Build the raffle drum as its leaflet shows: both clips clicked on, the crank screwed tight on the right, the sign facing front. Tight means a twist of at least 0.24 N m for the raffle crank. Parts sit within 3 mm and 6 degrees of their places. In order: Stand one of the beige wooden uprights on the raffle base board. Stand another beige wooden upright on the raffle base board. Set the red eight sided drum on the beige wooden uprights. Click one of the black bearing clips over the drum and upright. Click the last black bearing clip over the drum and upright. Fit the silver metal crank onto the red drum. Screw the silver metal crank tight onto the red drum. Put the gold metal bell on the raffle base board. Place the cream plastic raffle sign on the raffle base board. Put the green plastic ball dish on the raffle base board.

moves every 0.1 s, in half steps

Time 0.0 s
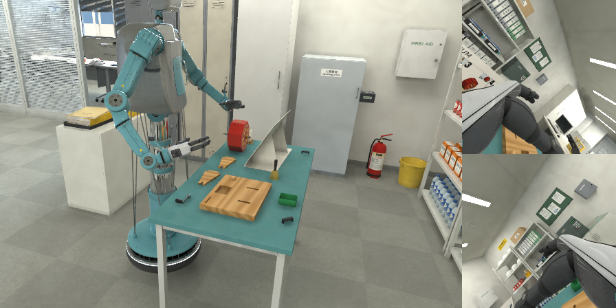C523 R470626574557483580577476441096t515488623i521606624m504606625e387591578 L505614697462487408408509537096t515512623i521394624m504394625e447590778

hold
R491500508495494494500t500506501i500494501m500494500
R478500518487486488500t500511501i500489501m500488500
R469500526480482483500t500508501i500488501m500488500
R470498530479480481500t500506500i500495500m500495500
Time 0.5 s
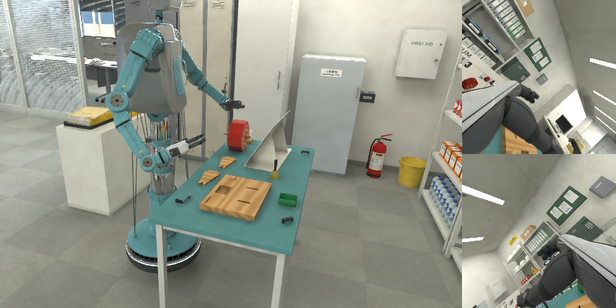C523 R465626579547487587579463452082t515497624i521594626m504595625e388591578 L505614697462487408408509537096t515512623i521394624m504394625e447590778

R475498534479478479500
R482498536479476479500t500510501i500495501m500497500
R493498536477476480500t500503500i500498500m500497500
R501498536477478480500t500509501i500495500m500497500
R511496539477478480500t501516500i500490500m500495500
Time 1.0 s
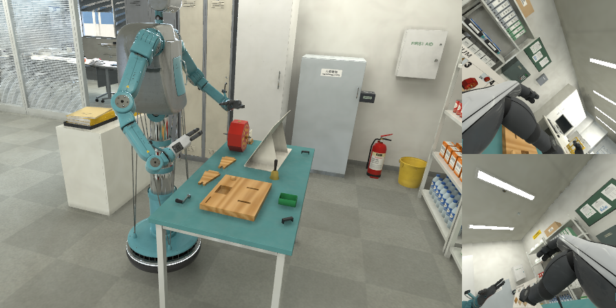C523 R461626589527499596578441478071t515505625i521590626m504592625e394592576 L505614697462487408408509537096t515512623i521394624m504394625e447590778

R521496542479478479500t500498500i500502500m500499500
R529498542479478479500
R535498542477478480500i500507499m500502500
R539496543477478480500
R540496546477478480500
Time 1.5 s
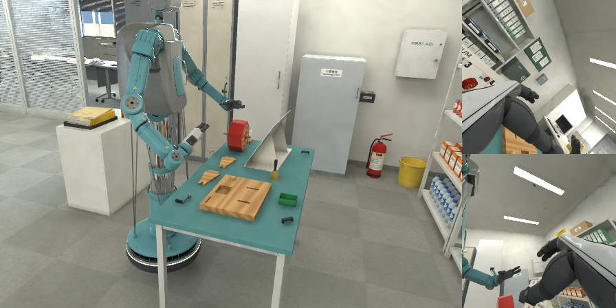C523 R469625601508515598566425506075t515502625i521592625m504592625e404593574 L505614697462487408408509537096t515512623i521394624m504394625e447590778

R540496546479478481500
R541496544479478481500
R538496545477478480500
R538496545477478478500
R538496545477478480500
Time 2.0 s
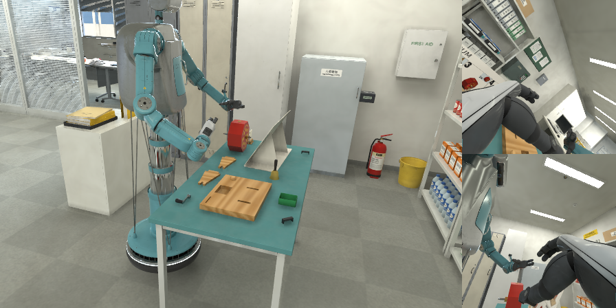C523 R479625613492535593547419535075t515502625i521592625m504592625e416593574 L505614697462487408408509537096t515512623i521394624m504394625e447590778

R540496546479478481500
R540496546479480481500
R538496547477480478500
R538496547477478478500
R538496547477478480500
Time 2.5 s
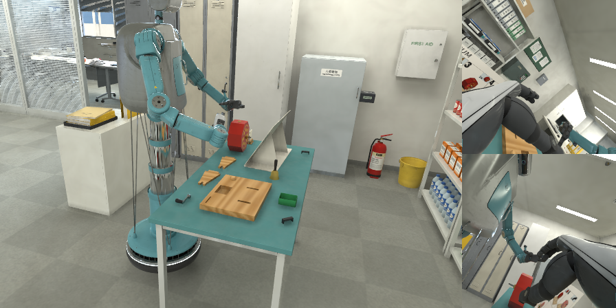C523 R489625625483556581523422558075t515502625i521592625m504592625e430592576 L505614697462487408408509537096t515512623i521394624m504394625e447590778

R538496547479478481500
R538496547479478479500e553494525
R538496547477480478500e552492527
R538496547477480480500e552488527
R536496545477478480500
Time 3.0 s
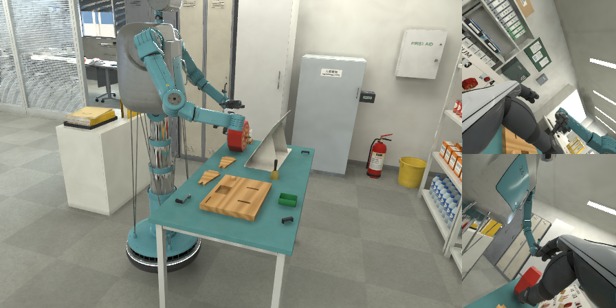C523 R499625637480574564496434575075t515502625i521592625m504592625e445589582 L505614697462487408408509537096t515512623i521394624m504394625e447590778

R535498542479478481500
R535498536479478479500
R535498530477478478500
R535498523477480478500
R533498516479480481500
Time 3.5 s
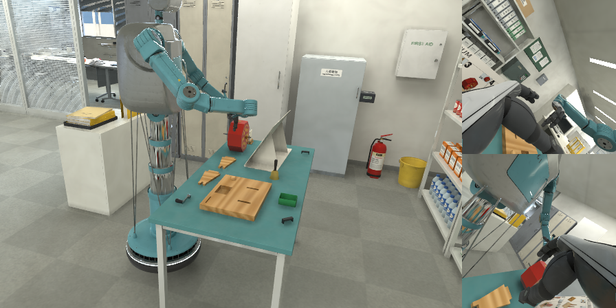C523 R509625644485589544469454583075t515502625i521592625m504592625e459583590 L505614697462487408408509537096t515512623i521394624m504394625e447590778

R532500512479478481500
R532500506477478478500
R530500497477478478500
R530502492477478480500
R529502486477480480500
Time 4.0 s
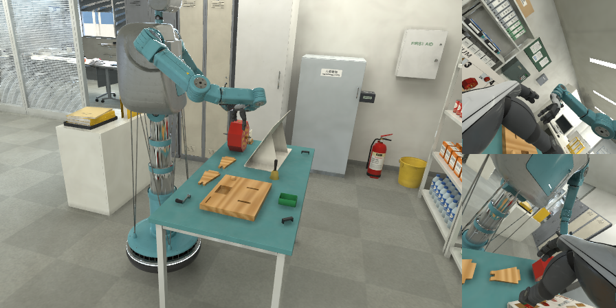C523 R517626643495597522445479581075t515502625i521592625m504592625e469575596 L505614697462487408408509537096t515512623i521394624m504394625e447590778

R529502482479478479500
R527502481481480481500
R521502486484484485500
R513500491488490490500
R506500495
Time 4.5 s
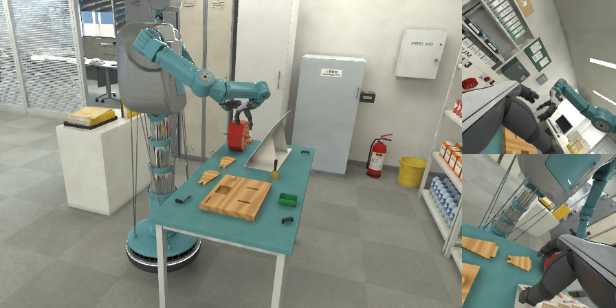C523 R523627639506599508433498574075t515502625i521592625m504592625e474570599 L505614697462487408408509537096t515512623i521394624m504394625e447590778

hold
hold
hold
B498499504
B494497515
B489494529
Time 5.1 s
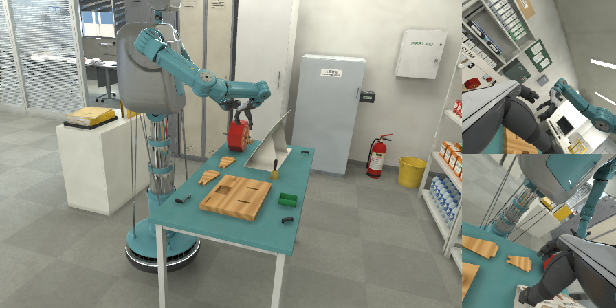C523 R523627642506599508431498572075t515502625i521592625m504592625e474570599 L504614699465487407406508534096t515512623i521394624m504394625e444590778

B483490543
B478487554
B475485563
B473484569
B472483572
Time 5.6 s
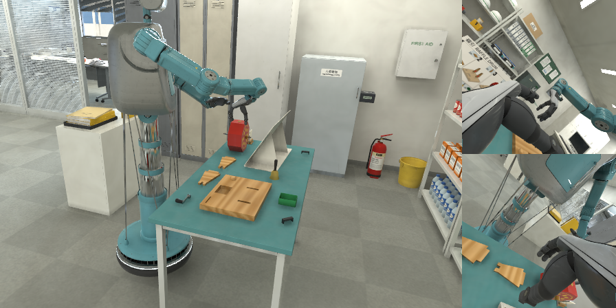C523 R515627661504599510416498554075t515502625i521592625m504592625e478570608 L483614713487487402401509512096t515512623i521394624m504394625e411590777

B472483571
B474484567
B477486560
B481489551
B485492539
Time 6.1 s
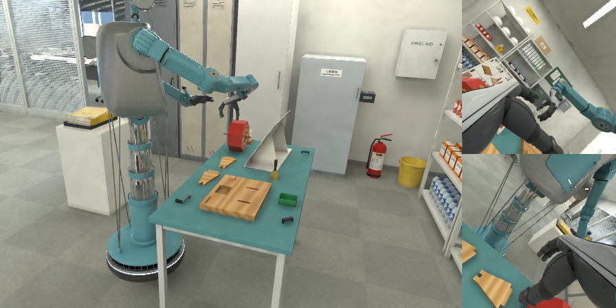C523 R504627678502599510406498534075t515502625i521592625m504592625e479570619 L461614721510487401401509489096t515512623i521394624m504394625e374590766

B490495525
B496497511
hold
hold
hold
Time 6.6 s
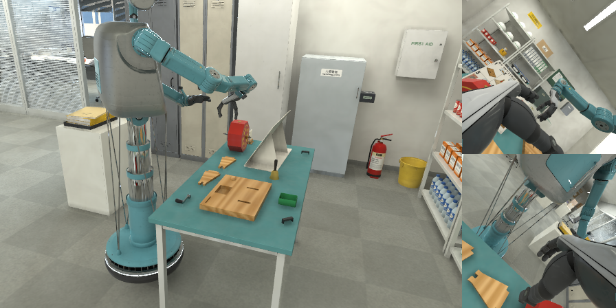C523 R503627680501599510405498531075t515502625i521592625m504592625e479570621 L458614722513487402401508486096t515512623i521394624m504394625e367590763

hold
hold
hold
hold
R500502500 L500502500
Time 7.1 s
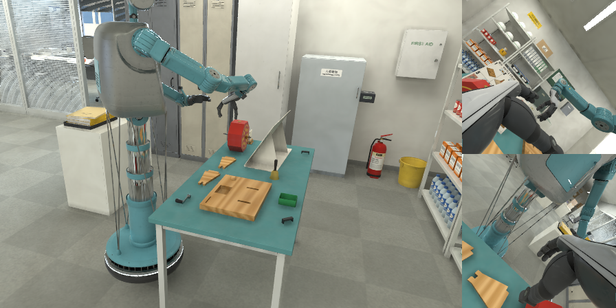C523 R502627680501599510405498531075t515502625i521592625m504592625e479570621 L458614722513487402401509486096t515512623i521394624m504394625e367590763

R500508500e503506499 L500508500e501506503
R500518500e505516497 L500518500e503516505
R500530500e506526495 L500530500e500526506
R500538500e506534495 L500538500e503534505
R500546500e505540497 L500546500e503540503
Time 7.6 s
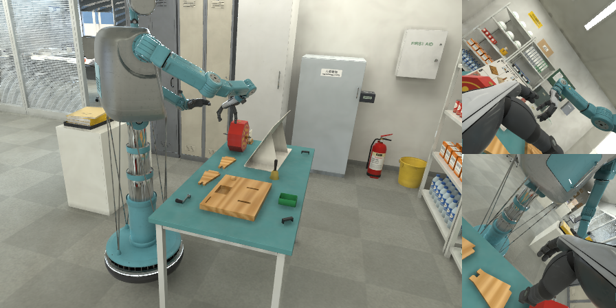C523 R502634680502599510405498531075t515502625i521592625m504592625e480575620 L458622722513487402401509486096t515512623i521394624m504394625e368595764

R500552500e504542499 L500552500e506542502
R500550500e504542499 L500550500e506542502
R501542498e506540495 L502542501e501540504
R500538500e506542494 L500538500e500538506
R500540500e506542495 L500540500e500540506
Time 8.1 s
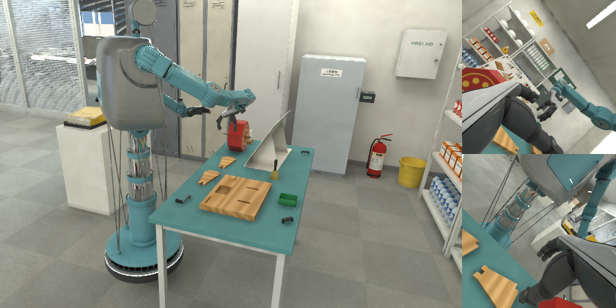C523 R502646680502599510405498531075t515502625i521592625m504592625e482586619 L458634722513487402401509486096t515512623i521394624m504394625e369606765

R499544502e505542497 L500544500e501540504
R500542500e506542495 L500542500e501540504
R500538500e508542496 L500538500e498538506
R500540500e508542496 L500540500e500540506
R500542500e508542496 L500542500e500540506
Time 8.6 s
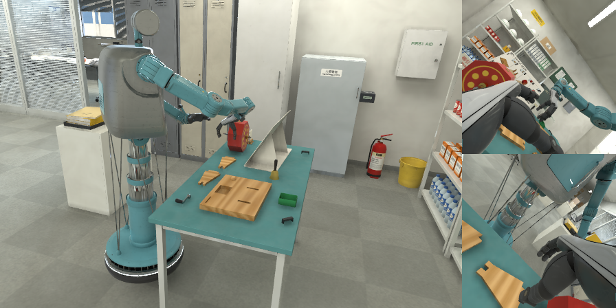C523 R502658680502599510405498531075t515502625i521592625m504592625e483597618 L458645722513487402401509486096t515512623i521394624m504394625e369616766

R500540500e508542494 L500540500e500540506
R500540500e508542494 L500540500e500540506
R500542500e508544496 L499542502e500540506
R500542500e508544496 L499542502e500540506
R501540498e508542494 L500540500e500540506
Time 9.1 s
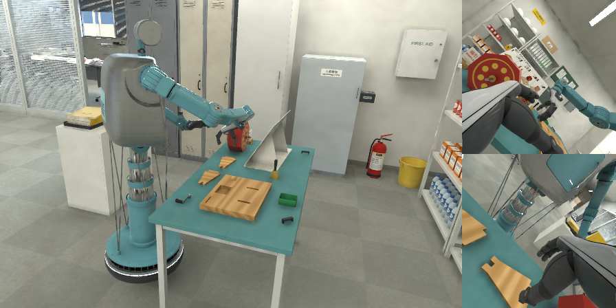C523 R502669680502599510405498531075t515502625i521592625m504592625e485609616 L458656722513487402401509486096t515512623i521394624m504394625e369627767

R500540500e508542494 L501540498e502538507
R500540500e510542495 L500540500e502538507
R500538500e510542495 L500538500e500538508
R501538498e511542493 L500538500e500538508
R500538500e511542493 L500538500e501538509
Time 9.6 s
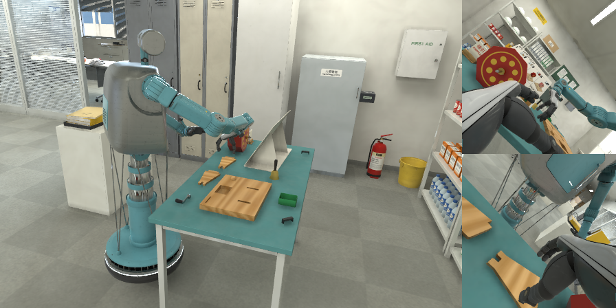C523 R502679680502599510405498531075t515502625i521592625m504592625e487620614 L458667722513487402401509486096t515512623i521394624m504394625e369637769

R500534500e513540493 L500534500e499536510
R500524500e513536491 L500526500e498532514
R500514500e511522493 L500516500e498520512
L500506500
L500500500
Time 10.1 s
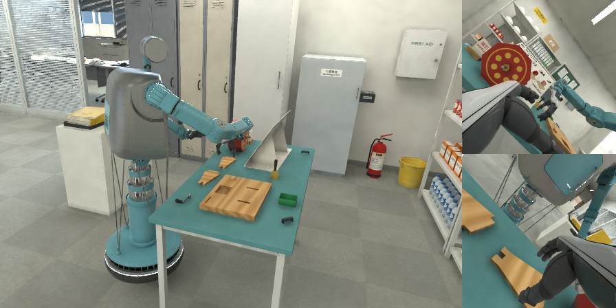C523 R502683680502599510405498531075t515502625i521592625m504592625e490627612 L458671722513487402401509486096t515512623i521394624m504394625e369644772

hold
hold
hold
R498502499
R499502497
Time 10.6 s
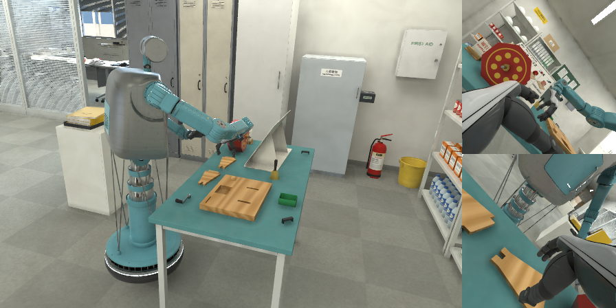C523 R502684680502599510405498531075t515502625i521592625m504592625e490627612 L458671722513487402401509486096t515512623i521394624m504394625e369644772

hold
R500502500
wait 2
R497520489
R493540481500498500500
R493546481
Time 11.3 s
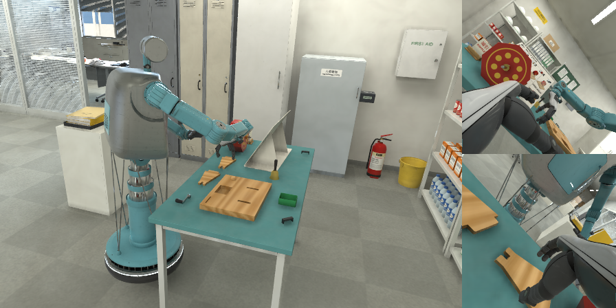C523 R501688678501599510405498530075t515502625i521592625m504592625e489629611 L458671722513487402401509486096t515512623i521394624m504394625e369644772

R495538488
R498532493
R499524497
R500514500
hold
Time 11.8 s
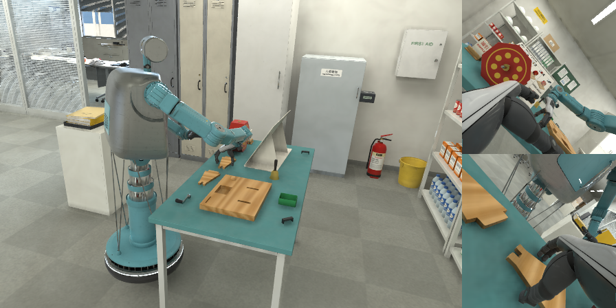C523 R501695676501599510405498530075t515502625i521592625m504592625e487631611 L458671722513487402401509486096t515512623i521394624m504394625e369644772

hold
Rt500501499i500496500m500497500
Rt500506499i500490500m500492500
Rt500511500i500487500m500488500
Rt500513500i500487500m500488500
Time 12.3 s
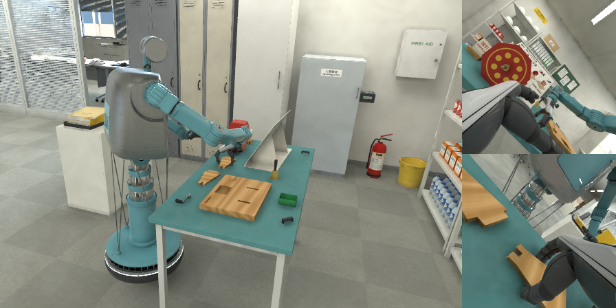C523 R501695676501599510405498530058t515509624i521582625m504583625e487631611 L458671722513487402401509486096t515512623i521394624m504394625e369644772

Rt500512500i500495500m500490500
Rt500498500i500495500m500500499
Rt500505500i500497500m500498499
Rt501518498i500489499m500494498
Rt502531494i499484497m500490498
Rt502533493i499482496m500489498
Rt502533492i499480495m500487497
Ri500479495m500486497
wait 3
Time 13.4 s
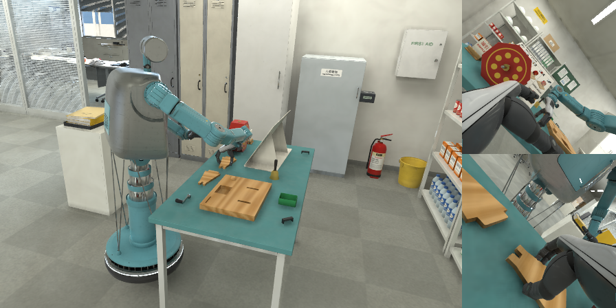C523 R501695676502599510405498530050t516513624i521576625m504580625e487631611 L458671722513487402401509486096t515512623i521394624m504394625e369644772

R500480500t502531493i499480496m501487498
R500460500
R500448500501502503500t501529494i499481496m501488498
R499446496501504504500i499482496
R500452485503510511500t501527495i499483497
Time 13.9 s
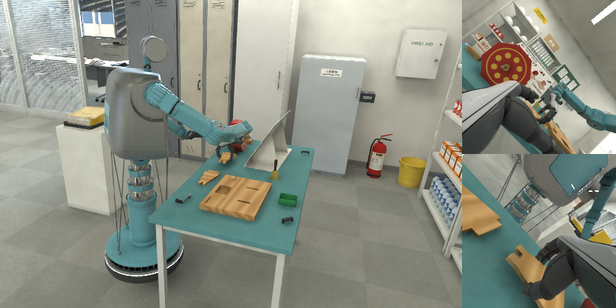C523 R501686676500599511405497532051t515513624i521576625m505580626e489628608 L458671722513487402401509486096t515512623i521394624m504394625e369644772

R501460477507518519500
R501470471507524523500t501526495m500489497
R499476468509526526500i500484497m500489498
R500478466509526526500
R500480466509526526500
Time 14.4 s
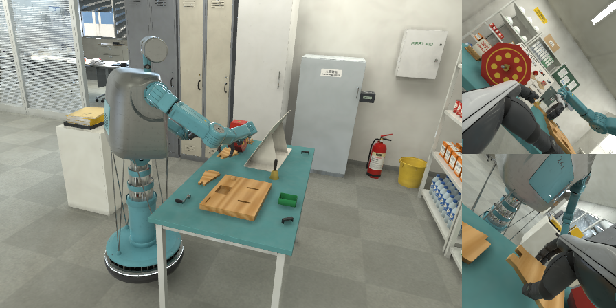C523 R500677669483597519416476549051t515513624i521576626m504580626e487628597 L458671722513487402401509486096t515512623i521394624m504394625e369644772

R499480468507526525500
R499478468507526525500
R500478466509526524500
R498480466509526524500
R497480468509526526500
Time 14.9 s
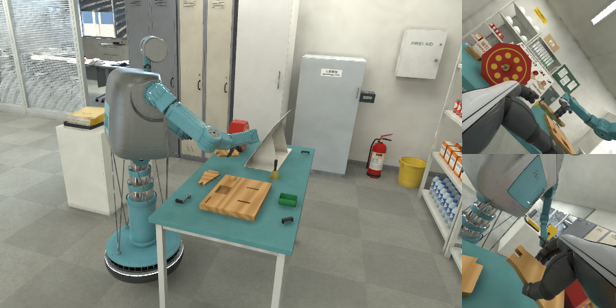C523 R499671661469589532438455565051t515513624i521576626m504580626e482629584 L458671722513487402401509486096t515512623i521394624m504394625e369644772

R499480468509526526500
R500480466509526526500
R500482466507526525500
R502482467507526525500
R502484465509526526500
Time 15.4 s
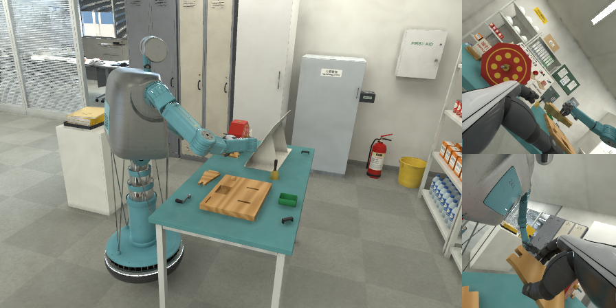C523 R499666653459578547468439572051t515513624i521576626m504580626e476628572 L458671722513487402401509486096t515512623i521394624m504394625e369644772

R503486463509526524500
R504486466509526524500
R506486466509526526500
R509488465509526526500
R509490463507526525500
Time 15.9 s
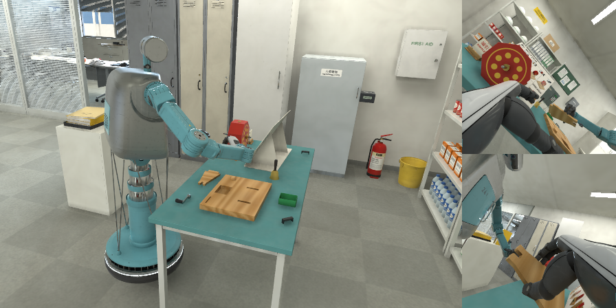C523 R500661644456563564501429571051t515513624i521576626m504580626e468625562 L458671722513487402401509486096t515512623i521394624m504394625e369644772

R509490463507526523500
R511492464509526524500
R511492464509526526500
R514494462509526526500
R516494463507526523500
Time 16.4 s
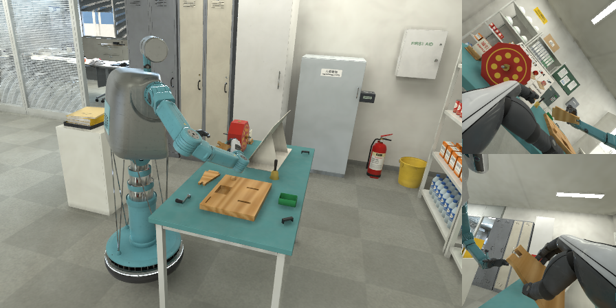C523 R503658634460548579534428561051t515513624i521576626m504580626e462622555 L458671722513487402401509486096t515512623i521394624m504394625e369644772

R518496464507526523500
R518496464509526526500
R520498462509526526500
R520500462507526523500
R520500462507526523500
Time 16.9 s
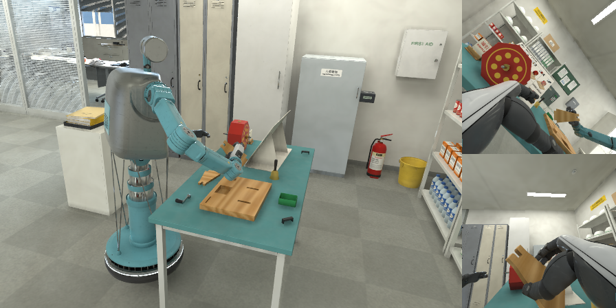C523 R509657625472534590563436544051t515513624i521576626m504580626e457618550 L458671722513487402401509486096t515512623i521394624m504394625e369644772

R522500463509526526500
R524500461509526526500
R526502462509526524500
R528504463507526523500e484496491
R528504463507526525500
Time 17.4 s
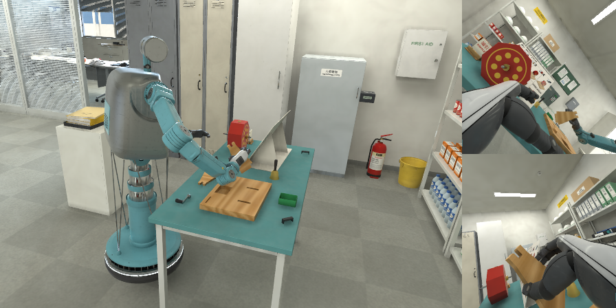C523 R516657615488522597584450521051t515513624i521576626m504580626e453615547 L458671722513487402401509486096t515512623i521394624m504394625e369644772

R526504462509526526500
R528502463509526524500
R529504461509526524500
R528504463507526525500
R528502463507526525500
